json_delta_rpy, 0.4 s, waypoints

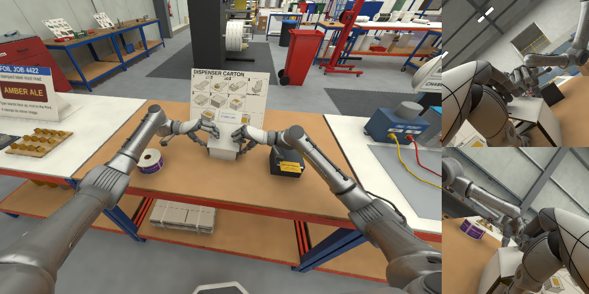R 643 -107 950, 22 69 -68, 21 65 73, 42, tips 9 -12 132, 23 45 69, 7 47 80, -11 43 71. L 686 -19 951, -16 -77 -62, 13 61 -79, 67, tips 11 -3 133, 24 -86 135, 7 -86 135, -7 -84 134. Base. Camera 139 -9 1430, 72 -7 -69, -9 -100 0

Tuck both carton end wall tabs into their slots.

{"right": {"position": {"x": -1.0, "y": 0.7, "z": 0.0}, "rotation": {"roll": -0.4, "pitch": -1.9, "yaw": 0.0}, "thumb": {"thumb_x": 0.0, "thumb_y": 0.0, "thumb_z": 1.0}, "index": {"index_x": 0.0, "index_y": 0.0, "index_z": -0.1}, "middle": {"middle_x": 0.2, "middle_y": 0.2, "middle_z": 0.8}, "ring": {"ring_x": 0.0, "ring_y": 0.0, "ring_z": -0.6}}, "left": {"position": {"x": -2.7, "y": -0.1, "z": 0.5}, "rotation": {"roll": -1.2, "pitch": -3.3, "yaw": 0.0}, "grip": 0.54, "thumb": {"thumb_x": 1.2, "thumb_y": -10.3, "thumb_z": 2.2}, "index": {"index_x": 0.0, "index_y": -0.4, "index_z": 0.1}, "middle": {"middle_x": -0.4, "middle_y": 0.5, "middle_z": 0.7}, "ring": {"ring_x": 0.1, "ring_y": 0.2, "ring_z": -0.2}}}
